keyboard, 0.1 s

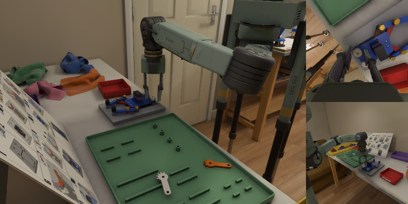R 3 378 809, 0 100 0, -100 0 1, 33. Camera 436, 0 45 89, 100 -1 0

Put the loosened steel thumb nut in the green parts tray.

> a1 e12
